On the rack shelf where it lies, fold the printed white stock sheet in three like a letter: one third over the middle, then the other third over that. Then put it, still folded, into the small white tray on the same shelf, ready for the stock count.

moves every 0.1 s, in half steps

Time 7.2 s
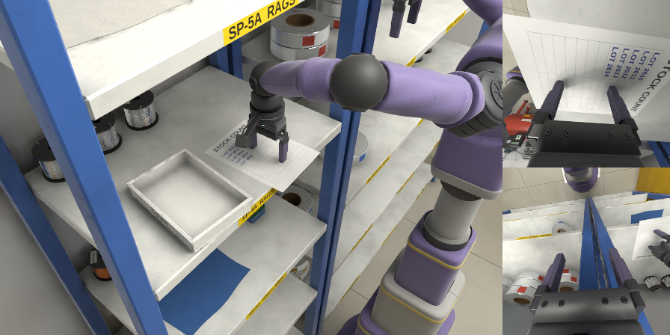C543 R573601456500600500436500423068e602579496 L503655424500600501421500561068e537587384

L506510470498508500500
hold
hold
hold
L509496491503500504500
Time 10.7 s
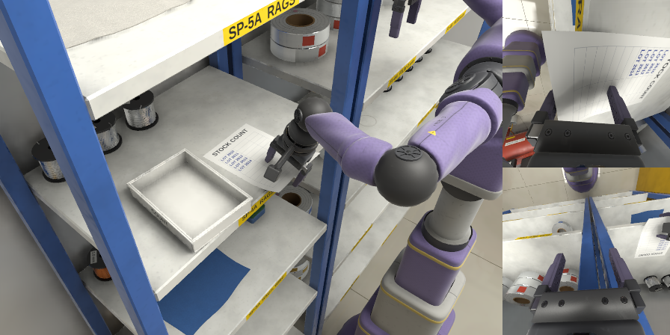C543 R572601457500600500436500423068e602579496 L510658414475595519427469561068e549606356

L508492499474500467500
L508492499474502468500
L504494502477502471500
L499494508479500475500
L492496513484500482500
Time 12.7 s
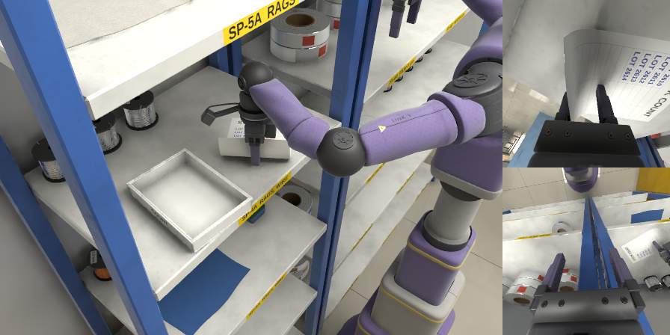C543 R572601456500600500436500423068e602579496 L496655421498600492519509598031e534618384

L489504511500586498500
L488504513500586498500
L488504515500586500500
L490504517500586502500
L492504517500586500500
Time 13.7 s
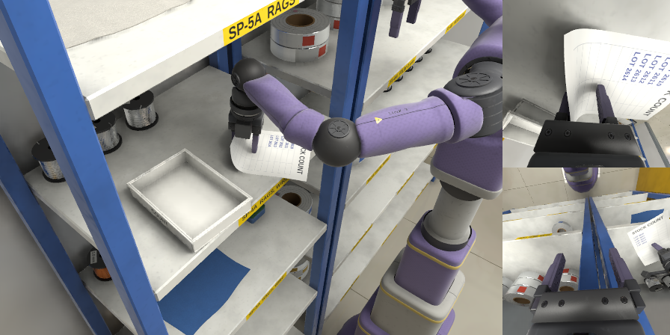C543 R572601457500600500436500423068e602579496 L490655429492600501598509483031e533616387

L511500507512584520500
L510498503518560531500
L506494499527526540500
L506496497533506542500
L507498495533500540500
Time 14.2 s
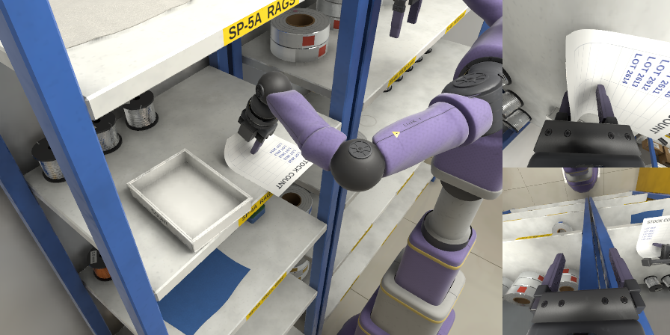C543 R573601456500600500436500423068e602579496 L491653430469592524571539441031e539615370

L508502497523502527500
L506508499
L504512500
hold
hold
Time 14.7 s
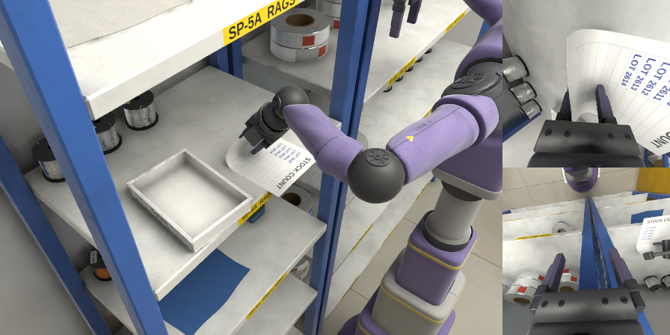C543 R573601457500600500436500423068e602579496 L492652429455582536563558447029e543613364

L508514497500500498470
L515518492
L515516490504500502500
L513510492507500509500
L513506494512500516500
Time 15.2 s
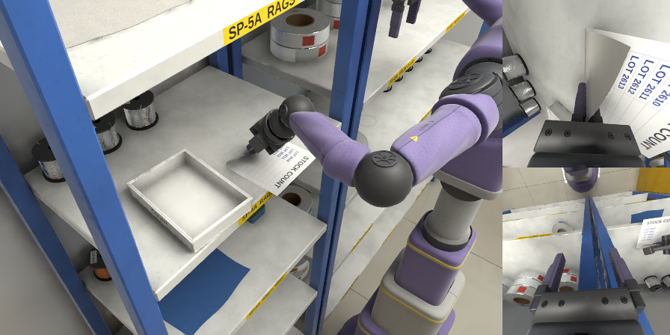C543 R572601457500600500436500423068e602579496 L494654428451578540560563450001e545612361

L511506495517500522500
L509504495521500527500
L507504495521500525500
L506506497516500518500
L506504499509500509500
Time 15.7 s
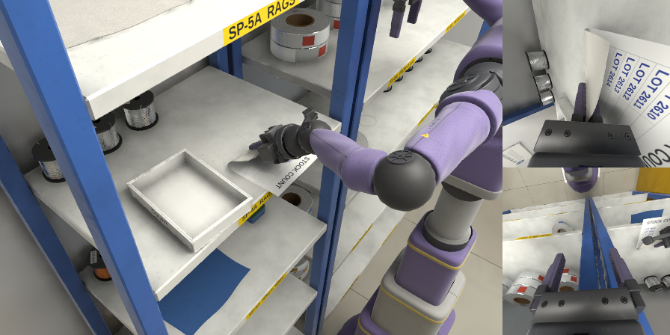C543 R573601456500600500436500423068e602579496 L495653427437557552544582463001e550608356

L506496499498500498500
L506486499489500489500
L508486501493500491500
L508492501
L506496499500500500500
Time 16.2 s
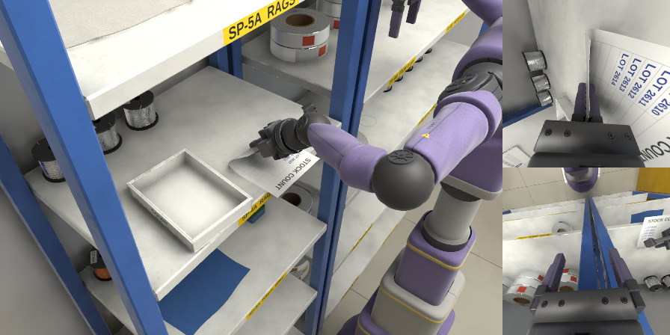C543 R572601457500600500436500423068e603579496 L495651427440563550548578460001e550607356

hold
hold
L496492503484498484540
L491484507468498464540
L499486510463502455540
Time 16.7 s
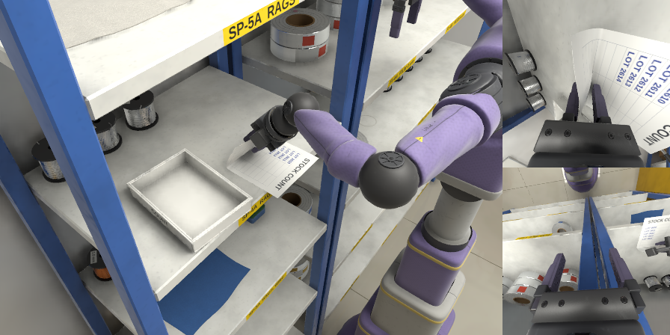C543 R572601456500600500436500423068e603579496 L493649427452579538561561450025e546610359

L505492507462502453540
L510498501464502453535
L515504496467500460500
L520508488475500473500
L520512484486500486500
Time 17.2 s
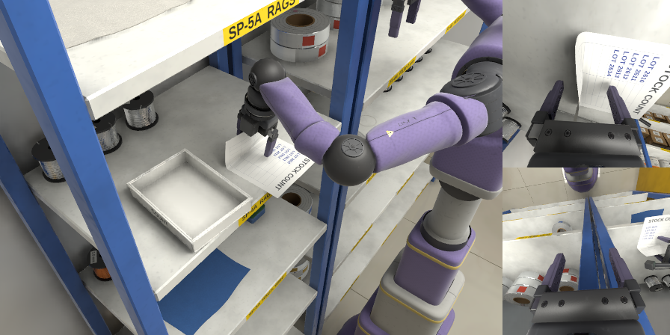C543 R572601457500600500436500423068e603579496 L496650427485598513575520437068e536616376

L516518486496498500500
L511518491507498509500
L509506495516500518500
L506496497519500525500
L506496499521500525500
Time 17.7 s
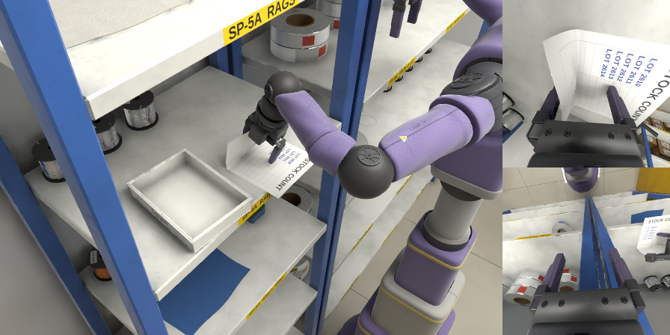C543 R573601457500600500436500423068e602579496 L498652425472593523572536440067e540615368

L506498499521500523500
L504502499514500516500
hold
hold
hold
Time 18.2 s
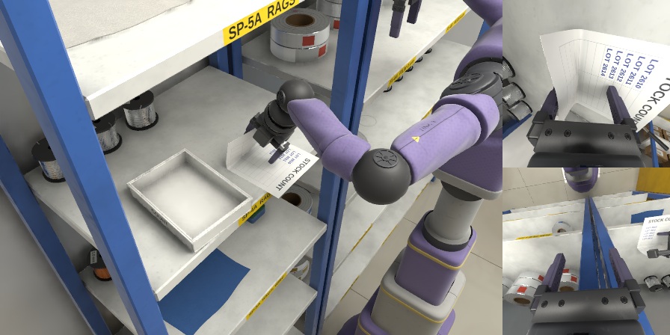C543 R572601457500600500436500423068e602579496 L498650424464588530568547443066e544612362

L508512497500500500490
L513514492498500498490
L515516490495500493490
L511514493493500491490
L506516497486500484490
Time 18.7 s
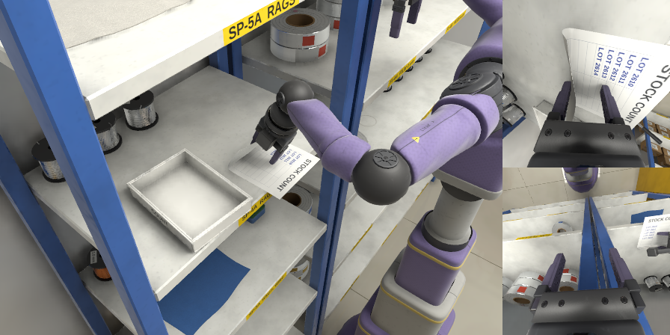C543 R573601456500600500436500423068e602579496 L500652422470592525571539441043e544612362

L502514502481500477490
L500516504479500475500
L501512504477500475503
L504514502477500475500
L504514502479500475500
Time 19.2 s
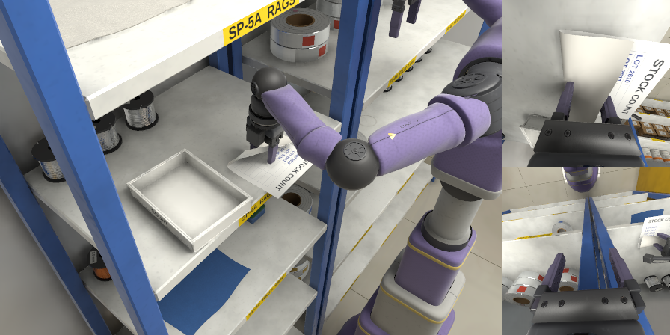C543 R572601457500600500436500423068e602579496 L500655423492599507576510436037e537617375

L504510500481500477500
L504504500482500480500
L506504501489500489500
hold
hold
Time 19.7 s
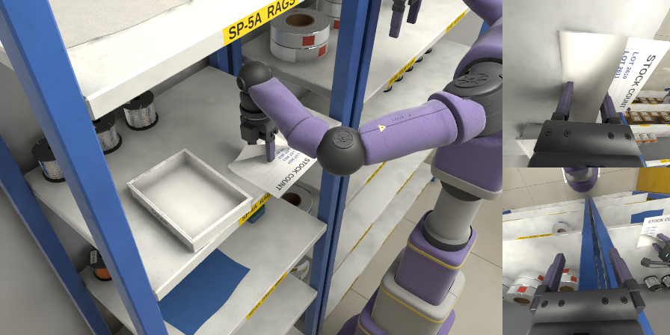C543 R572601456500600500436500423068e602579496 L500655423506600495576492436037e534618384

hold
L510504497496500498530
L515502492495500495500
L518502488
L520500486
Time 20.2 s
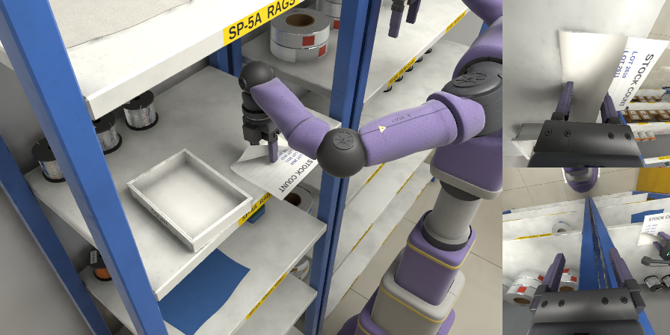C543 R572601457500600500436500423068e602579496 L502655422507600494576490436038e534618383

L515486490502500500500
L508466497505496505500
L500450504507478511500e496476500
R506500503 L493446511506456513500e496472503
L488460515505432509500e492476515
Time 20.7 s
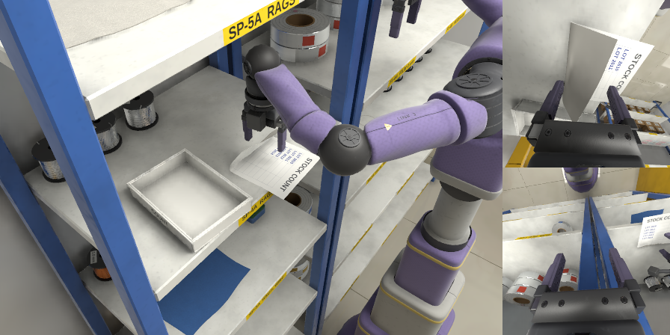C543 R572601457500600500436500423068e603579496 L501644422500600500590499456068e535613380

L484478516502412502500e491482525
L484486516500404500500e490488531
L488488515498404500500e493488527
L490498513498410502500
L491508511500416502500
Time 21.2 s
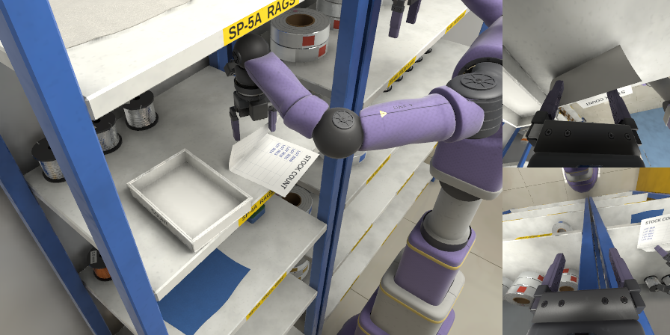C543 R572601457500600500436500423068e603579496 L496642426500600500591500542068e533610386

L493514511500418502500
L497516510500426502500
L503528504500454500500
L510540497
L511540495
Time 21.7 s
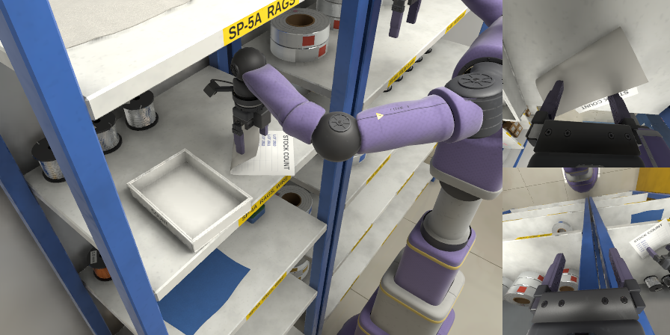C543 R572601457500600500436500423068e603579496 L495650427501600500564500577068e533613387

L509534495
L506528499
L506522499
L508510497
L513506494
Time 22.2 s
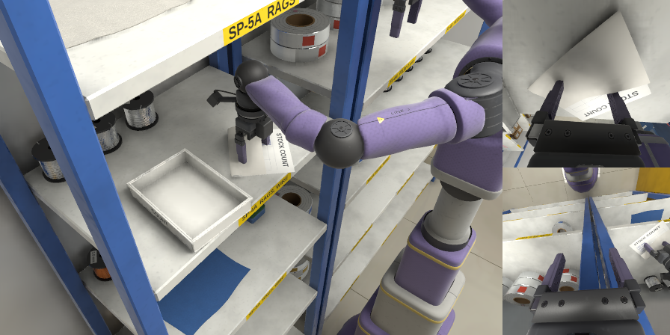C543 R573601457500600500436500423068e603579496 L496655427500600500564500577068e533615385

L511498493
L509484495500496500500
L509456495500482500500
L515440494500466500500
L529456481502448498500
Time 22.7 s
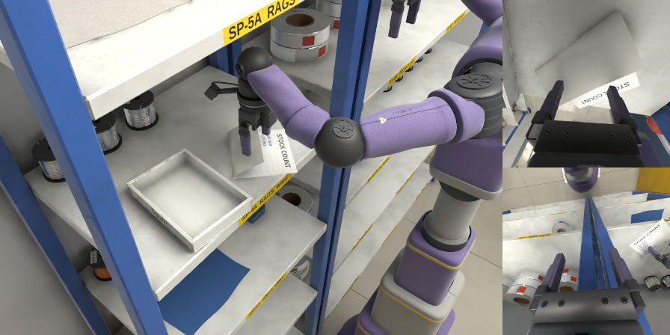C543 R572601457500600500436500423068e603579496 L498647425500600500548500588068e533613383

L540480467506432497500
L545492461506428499500
L545494463506428499500
L546494468506426499500
L546496471508426501500
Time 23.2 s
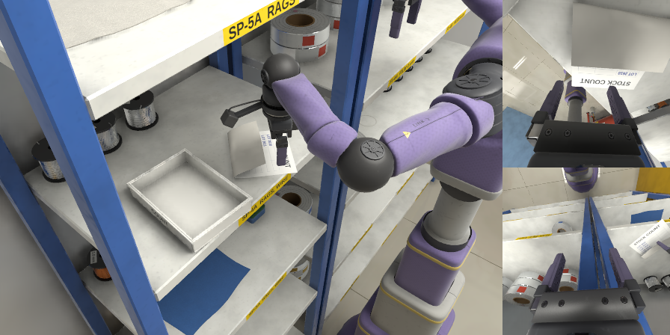C543 R572601456500600500436500423068e603579496 L508645416499600506488494599068e540611368

L546508471519426506500
L544522467531428514500
L543528465532428520500
L540524471530432522500
L526514485518460514500
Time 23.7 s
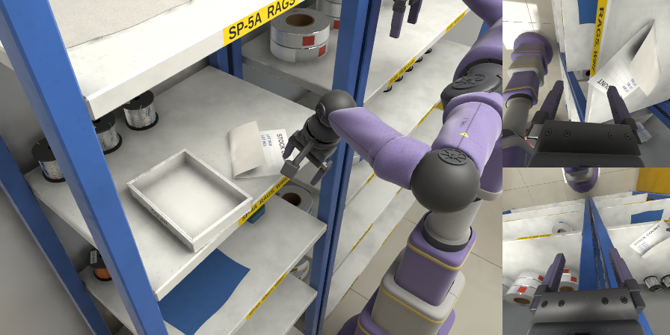C543 R573601456500600500436500423068e603579496 L520650407472593523430464561068e560600349

L510504497
L502500502500498500500
hold
hold
hold
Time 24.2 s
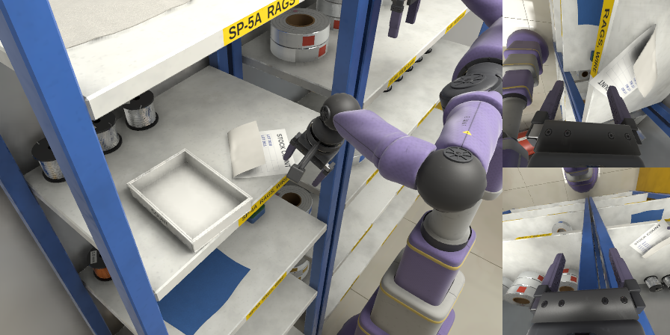C543 R572601457500600500436500423068e602580496 L519651407471593523429463559068e562599348

hold
L506498499
hold
L504498500
hold
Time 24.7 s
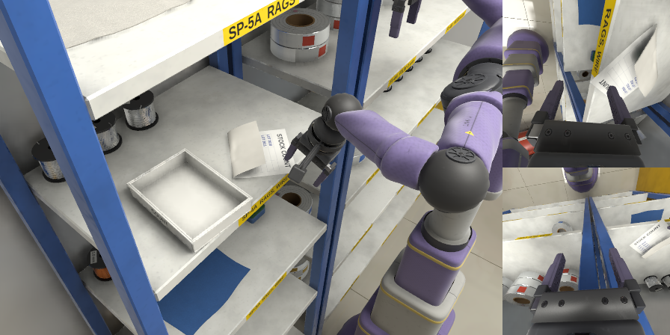C543 R572601457500600500436500423068e603580496 L520651407471593523429463560068e562599348

hold
hold
L496476503489512489500
L485456510479524477500
L465458526475536477500
L443466537472546478500
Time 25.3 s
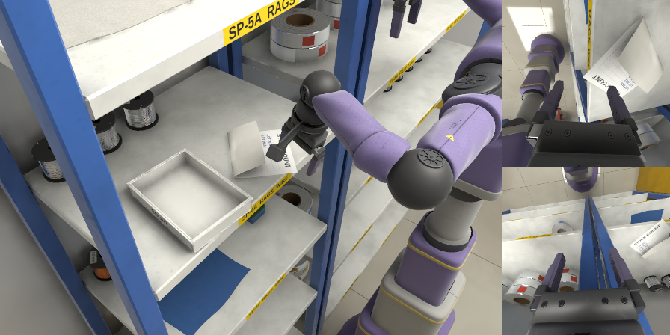C543 R573601456500600500436500423068e602580496 L515644409486598514436480575068e551605355

L428478545474552481500e407548613
L421488549477554487500e424522626
L421498551485552494500e447500616
L424508547494548499500
L433518534500534504500
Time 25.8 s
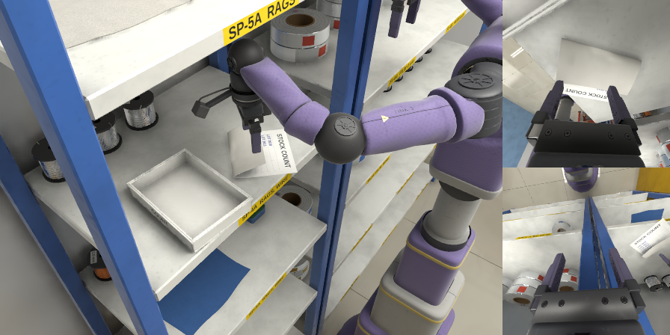C543 R572601457500600500436500423068e603579496 L492642422502600500478500598068e533610386

L449528522500518504500
L474536511500508504500
L498540504
L508536501
L510530499
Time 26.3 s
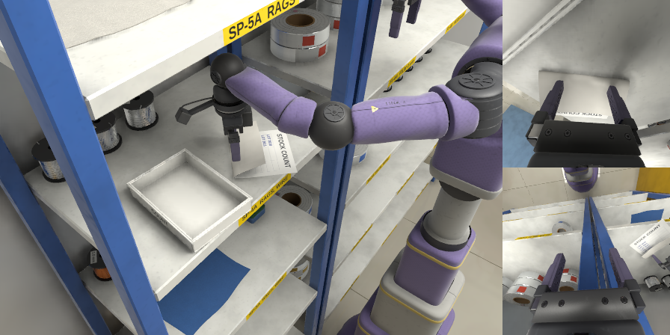C543 R572601456500600500436500423068e603579496 L485652425501600500487500599068e532613393

L508526499
L506522501500502502500
L508512501500506500500
L512506500500512500500
L518506498500524500500
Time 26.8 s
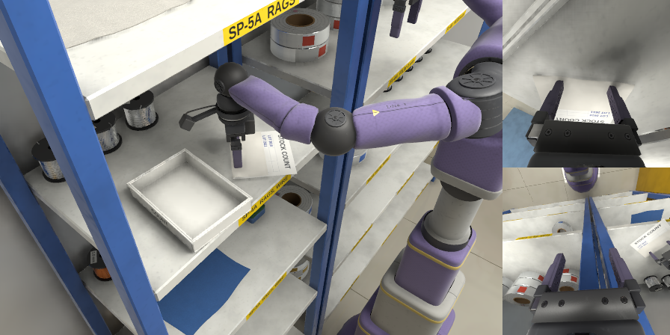C543 R573601457500600500436500423068e602579496 L486655425500600500490500600068e532615392

L525506497500536500500
L531506498500546498500
L534506498500552498500
L535506496500554500500
L534506498500552500500
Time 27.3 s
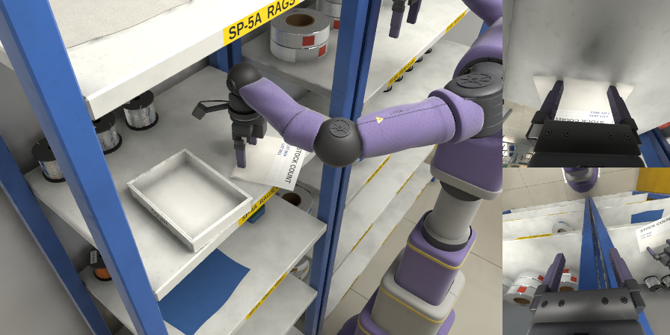C543 R572601457500600500436500423068e602579496 L492655425499600500534500594068e533615385

L532506498500548498500
L529506498498542498500
L522506499498530498500
L516504500500518498500
L510496499500508500500
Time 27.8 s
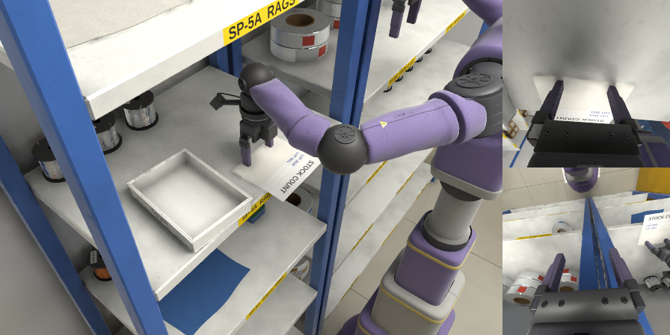C543 R572601457500600500436500423068e602579496 L498655425500600500563500578068e534615382

L506482499
L508452499500494500500
L513434496500482500500
L525452481502456498500
L536478466504434497500
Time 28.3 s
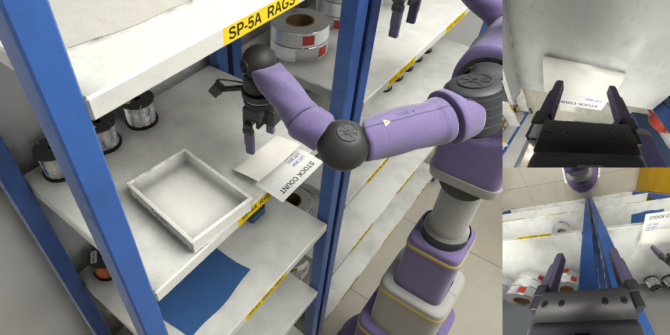C543 R572601457500600500436500423068e603579496 L500645423500600501549499587068e535612379

L543492463506424497500
L545494465506422499500
L544494471506422499500
L543496475508422499500
L544512473520422504500
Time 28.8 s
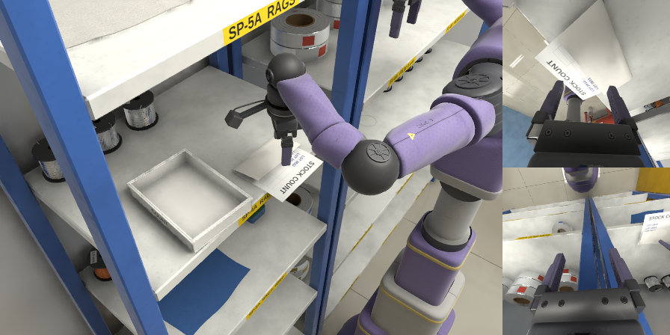C543 R572601456500600500436500423068e603579496 L511643414498600508478492597068e542609364

L542526469531422514500
L540532467532422520500
L538530470530428522500
L526516485518458514500
L510504497505486505500
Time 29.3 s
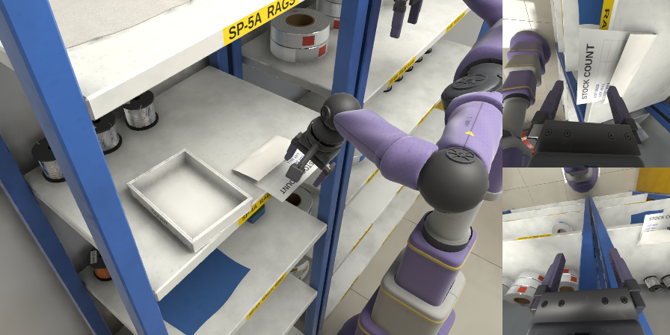C543 R573601456500600500436500423068e603580496 L520650406471593524429463560068e562599348

hold
hold
L504498500
hold
L504502500507500507490
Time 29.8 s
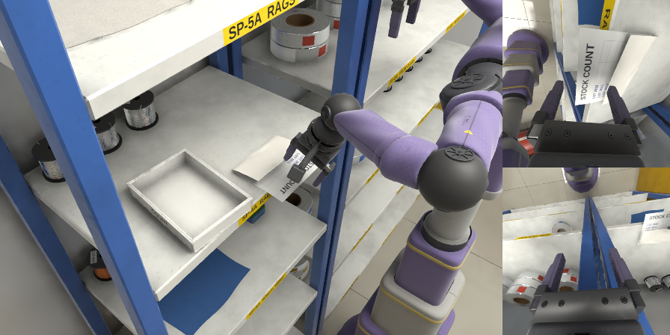C543 R572601457500600500436500423068e603579496 L520651407471593523429463559068e562599348

L493508507516502518500
L488512513523502527500
L488514513525500529500
L488514513525500529500
L486510516525500529500
